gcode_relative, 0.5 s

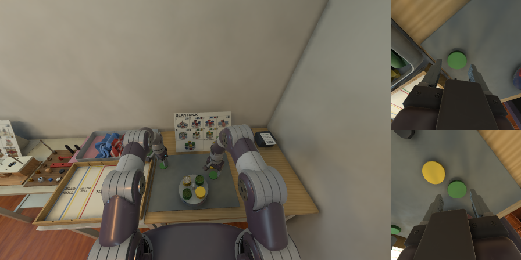R 481 -132 66, 0 0 -100, -62 -78 0, 67. L 564 208 63, 0 0 -100, -69 -73 0, 67. Base. Camera 27 -1 864, 72 -2 -69, -3 -100 0

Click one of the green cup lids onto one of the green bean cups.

T1 G91 G1 X-2.4 Y0.3 Z-30.5
